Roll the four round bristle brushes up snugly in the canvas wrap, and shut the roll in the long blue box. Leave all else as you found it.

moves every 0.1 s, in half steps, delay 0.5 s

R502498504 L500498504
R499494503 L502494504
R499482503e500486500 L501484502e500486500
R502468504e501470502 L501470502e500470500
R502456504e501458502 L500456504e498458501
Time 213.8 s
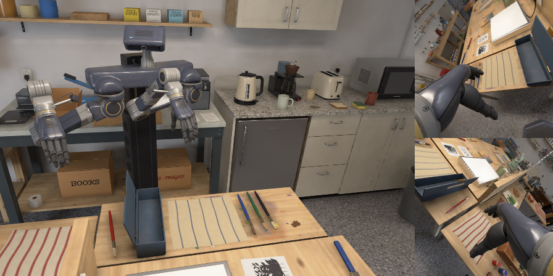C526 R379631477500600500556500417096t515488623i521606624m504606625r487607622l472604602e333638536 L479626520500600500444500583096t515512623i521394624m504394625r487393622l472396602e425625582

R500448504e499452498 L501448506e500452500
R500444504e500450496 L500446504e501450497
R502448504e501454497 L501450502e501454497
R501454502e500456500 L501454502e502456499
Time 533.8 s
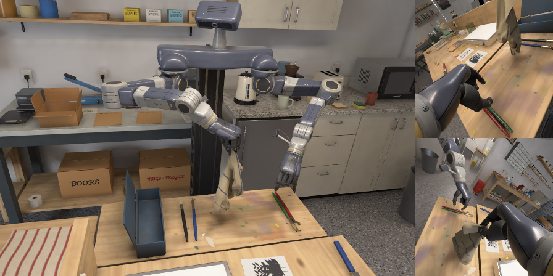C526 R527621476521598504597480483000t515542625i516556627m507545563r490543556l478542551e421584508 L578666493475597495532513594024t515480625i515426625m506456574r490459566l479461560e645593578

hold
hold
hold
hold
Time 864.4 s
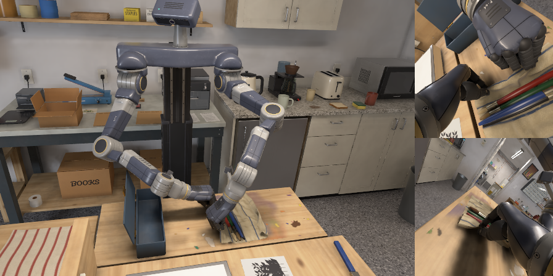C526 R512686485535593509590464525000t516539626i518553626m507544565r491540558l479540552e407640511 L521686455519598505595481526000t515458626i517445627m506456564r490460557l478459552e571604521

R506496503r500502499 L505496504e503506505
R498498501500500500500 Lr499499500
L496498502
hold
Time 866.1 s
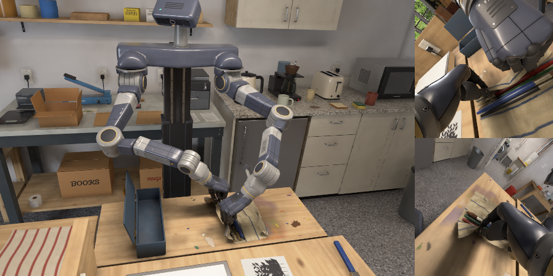C526 R519682486505600501596495526000t516539625i518553626m507545563r490543556l478541551e418625495 L527683457500600500597500526000t515458626i517446626m506455563r490457556l478458551e579609529

hold
hold
hold
hold
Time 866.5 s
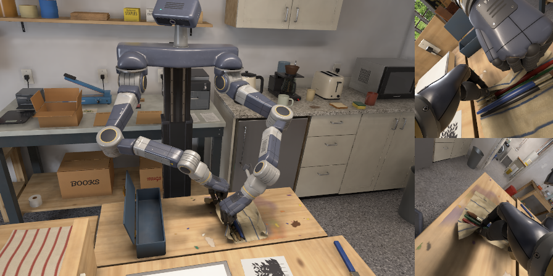C526 R519682486505600501596495526000t516539625i518553626m507545563r490543556l478541551e418625495 L527683457500600500597500526000t515458626i517446626m506455563r490457556l478458551e579609529

hold
hold
hold
hold
hold
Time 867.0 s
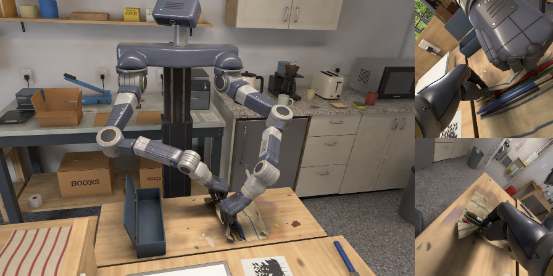C526 R519682486505600501596495526000t516539625i518553626m507545563r490543556l478541551e418625495 L527683457500600500597500526000t515458626i517446626m506455563r490457556l478458551e579609529

hold
hold
hold
hold
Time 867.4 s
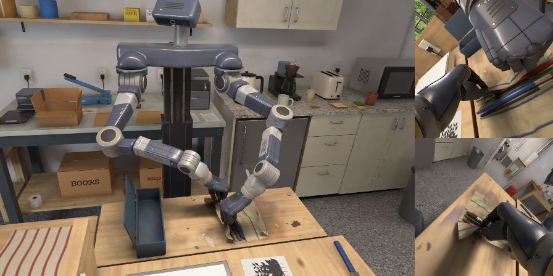C526 R519682486505600501596495526000t516539625i518553626m507545563r490543556l478541551e418625495 L527683457500600500597500526000t515458626i517446626m506455563r490457556l478458551e579609529

hold
hold
hold
hold
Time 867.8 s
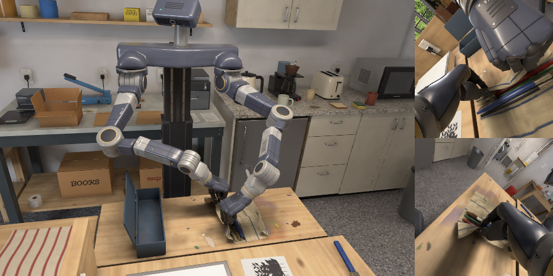C526 R519682486505600501596495526000t516539625i518553626m507545563r490543556l478541551e418625495 L527683457500600500597500526000t515458626i517446626m506455563r490457556l478458551e579609529

hold
hold
hold
hold
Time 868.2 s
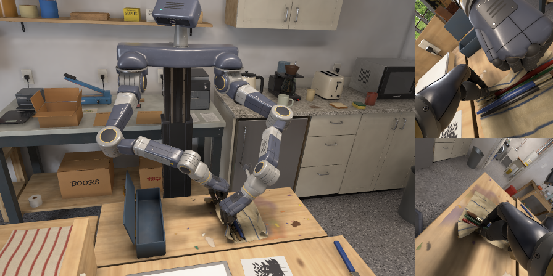C526 R519682486505600501596495526000t516539625i518553626m507545563r490543556l478541551e418625495 L527683457500600500597500526000t515458626i517446626m506455563r490457556l478458551e579609529

hold
hold
hold
hold
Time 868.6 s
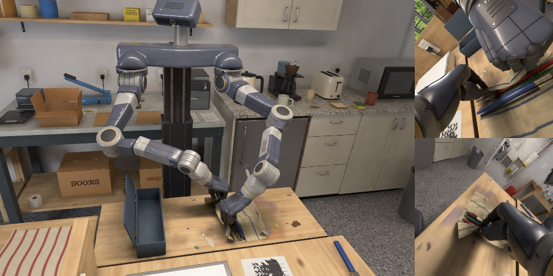C526 R519682486505600501596495526000t516539625i518553626m507545563r490543556l478541551e418625495 L527683457500600500597500526000t515458626i517446626m506455563r490457556l478458551e579609529

hold
hold
hold
hold
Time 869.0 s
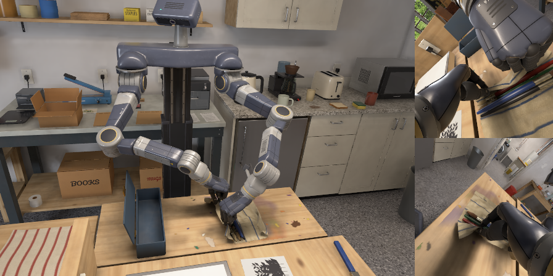C526 R519682486505600501596495526000t516539625i518553626m507545563r490543556l478541551e418625495 L527683457500600500597500526000t515458626i517446626m506455563r490457556l478458551e579609529

hold
hold
hold
hold
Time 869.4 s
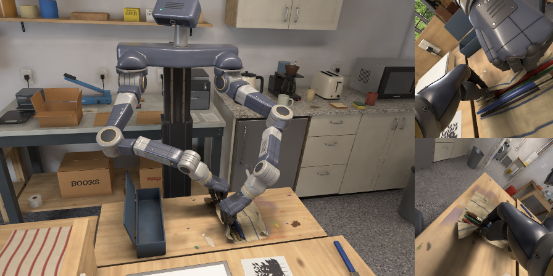C526 R519682486505600501596495526000t515539625i518553626m507545563r490543556l478541551e418625495 L527683457500600500597500526000t515458626i517446626m506455563r490457556l478458551e579609529

hold
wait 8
R512496505498500510500 L512496505498500505500
R525494509496500518500 L523494508497500511500
R533496512492500520500 L529496512496500514500
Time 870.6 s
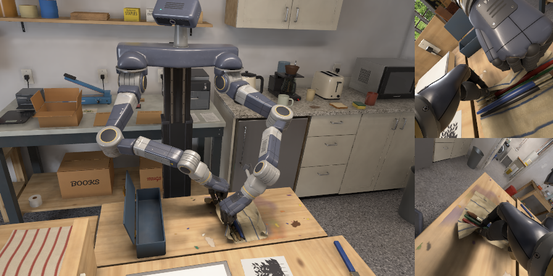C526 R519682486505600501596495526000t515539625i518553626m507545563r490543556l478541551e418625495 L527683457500600500597500526000t515458626i517446626m506455563r490457556l478458551e579609529

R532500510493500517500 L526502511496500514500
R525504509496500514500e550476492 L523504508497500511500
R518506509498500510500 L518504509497500508500
R510504506498500505500 L509500504
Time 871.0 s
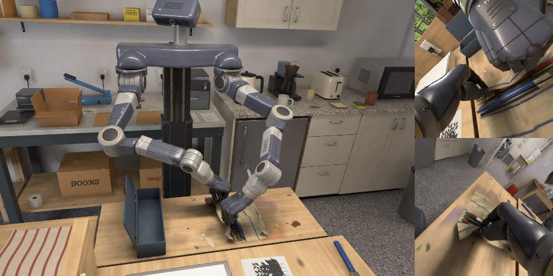C526 R521682487500600501596499526000t515539625i518553626m507545563r490543556l478541551e420624494 L529682457497600499596503526000t515458626i517446626m506455563r490457556l478458551e579610530

L502500504501500502500
L496498502
L496498502
hold
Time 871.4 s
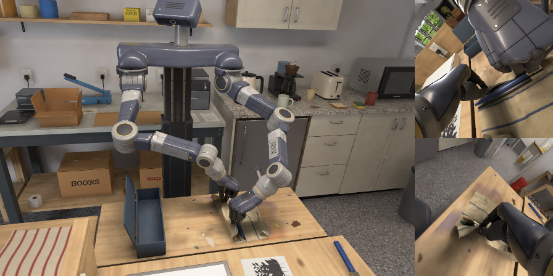C526 R527682488488599497596512526000t515539625i518553626m507545563r490543556l478541551e432618491 L535683459488599496596513526000t515458626i517446626m506455563r490457556l478458551e582614535

hold
hold
hold
hold
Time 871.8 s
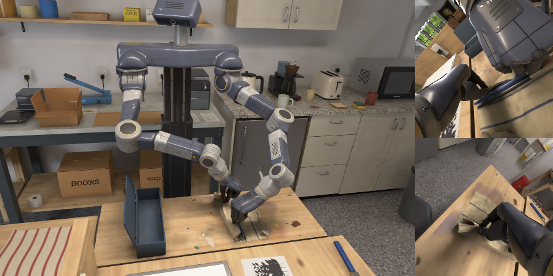C526 R528683489486599496596514526000t515539625i518553626m507545563r490543556l478541551e435616491 L535683459486599497596514526000t515459626i517446626m506455563r490457556l478458551e582615536

hold
hold
hold
hold
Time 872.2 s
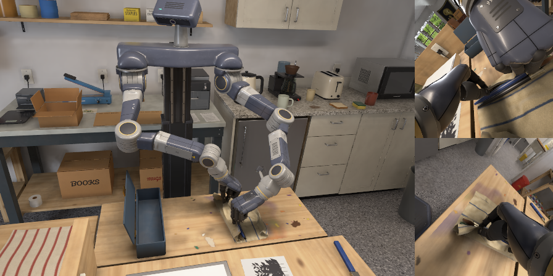C526 R528683489487599496596514526000t515539625i518553626m507545563r490543556l478541551e435617491 L535683459486599497596514526000t515459626i517446626m506455563r490457556l478458551e582615536

hold
hold
hold
hold
hold
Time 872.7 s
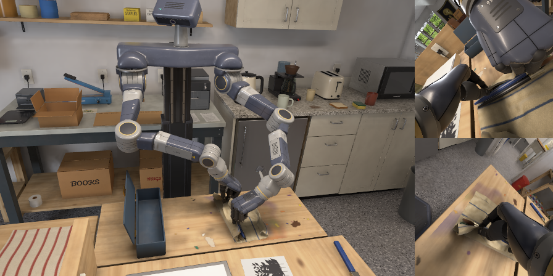C526 R528683489487599496596514526000t515539625i518553626m507545563r490543556l478541551e435617491 L535683459486599497596514526000t515459626i517446626m506455563r490457556l478458551e582615536

hold
hold
hold
hold
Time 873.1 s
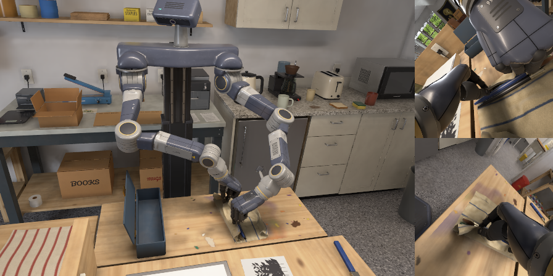C526 R528683489487599496596514526000t515539625i518553626m507545563r490543556l478541551e435617491 L535683459486599497596514526000t515459626i517446626m506455563r490457556l478458551e582615536

hold
hold
hold
hold
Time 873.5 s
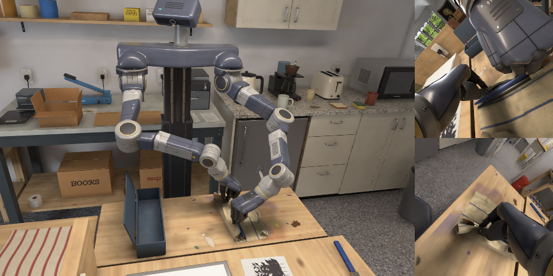C526 R528683489487599496596514526000t515539625i518553626m507545563r490543556l478541551e435617491 L535683459486599497596514526000t515459626i517446626m506455563r490457556l478458551e582615536

hold
hold
hold
hold
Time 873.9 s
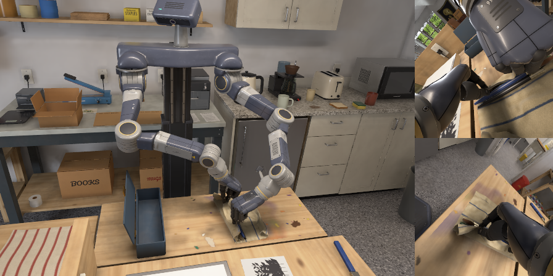C526 R528683489487599496596514526000t515539625i518553626m507545563r490543556l478541551e435617491 L535683459486599497596514526000t515459626i517446626m506455563r490457556l478458551e582615536

hold
hold
hold
hold
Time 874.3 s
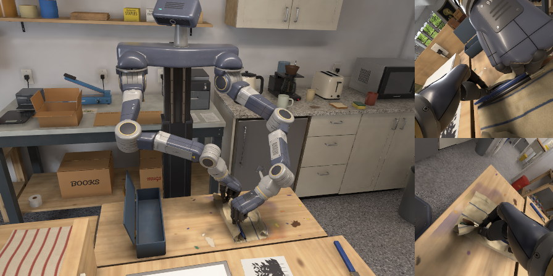C526 R528683489487599496596514526000t515539625i518553626m507545563r490543556l478541551e435617491 L535683459486599497596514526000t515459626i517446626m506455563r490457556l478458551e582615536

hold
hold
hold
hold
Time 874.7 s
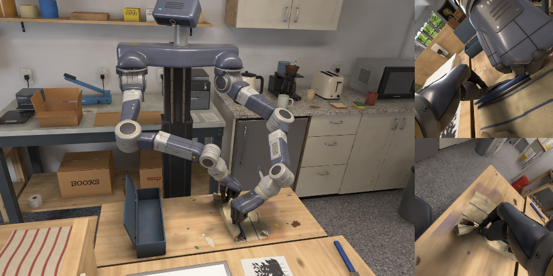C526 R528683489487599496596514526000t515539625i518553626m507545563r490543556l478541551e435617491 L535683459486599497596514526000t515459626i517446626m506455563r490457556l478458551e582615536

hold
hold
hold
hold
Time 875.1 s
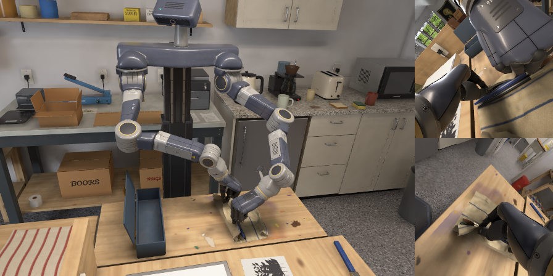C526 R528683489487599496596514526000t515539625i518553626m507545563r490543556l478541551e435617491 L535683459486599497596514526000t515459626i517446626m506455563r490457556l478458551e582615536

hold
hold
hold
hold
hold
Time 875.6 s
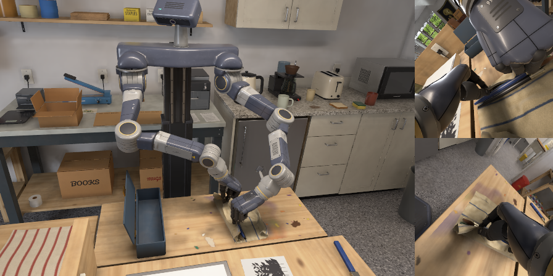C526 R528683489487599496596514526000t515539625i518553626m507545563r490543556l478541551e435617491 L535683459486599497596514526000t515459626i517446626m506455563r490457556l478458551e582615536

hold
hold
hold
hold
hold
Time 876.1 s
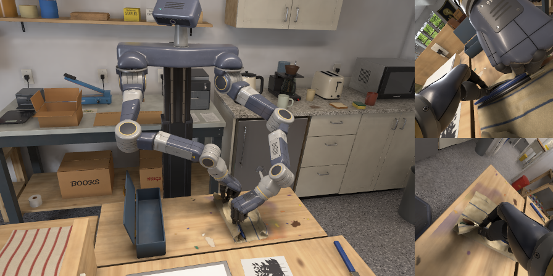C526 R528683489487599496596514526000t515539625i518553626m507545563r490543556l478541551e435617491 L535683459486599497596514526000t515459626i517446626m506455563r490457556l478458551e582615536

hold
hold
hold
hold
hold
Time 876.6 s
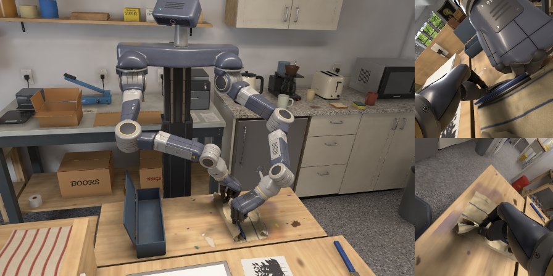C526 R528683489487599496596514526000t515539625i518553626m507545563r490543556l478541551e435617491 L535683459486599497596514526000t515459626i517446626m506455563r490457556l478458551e582615536

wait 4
R504498503 L504498503
R509498504 L507498505
R512496505 L510498506
R510496506 L510496506
R505498504
hold
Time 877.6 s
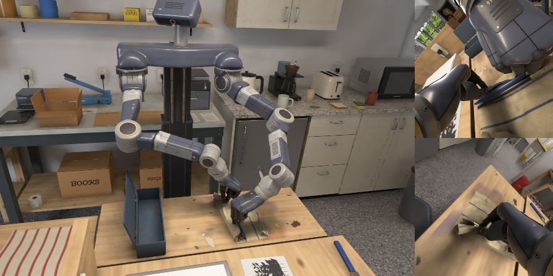C526 R528683489487599496596514526000t515539625i518553626m507545563r490543556l478541551e435617491 L535683459486599497596514526000t515459626i517446626m506455563r490457556l478458551e582615536

hold
hold
hold
hold
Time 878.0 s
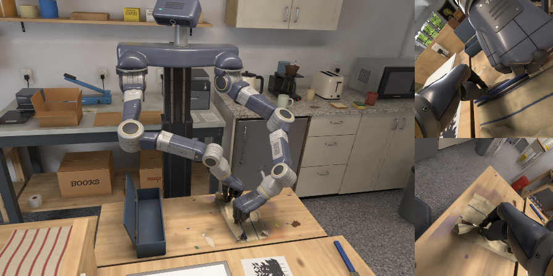C526 R531683489487599496595514526000t515539625i518553626m507545563r490543556l478541551e437616491 L538683460486599496596514526000t515459626i517446626m506455563r490457556l478458551e583615538

hold
hold
hold
hold
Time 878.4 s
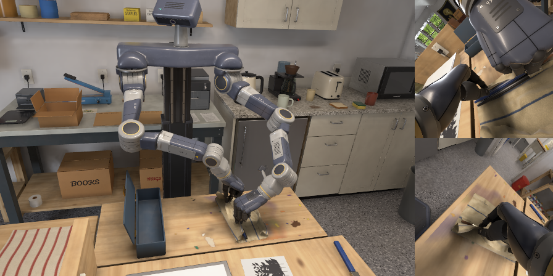C526 R531683489487599496596514526000t515539625i518553626m507545563r490543556l478541551e437616492 L538683460486599496596514526000t515459626i517446626m506455563r490457556l478458551e583615537

hold
hold
hold
hold
hold
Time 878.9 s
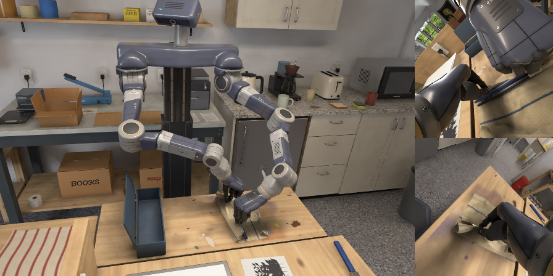C526 R531683489487599496596514526000t515539625i518553626m507545563r490543556l478541551e437616492 L538683460486599496596514526000t515459626i517446626m506455563r490457556l478458551e583615537

hold
hold
hold
hold
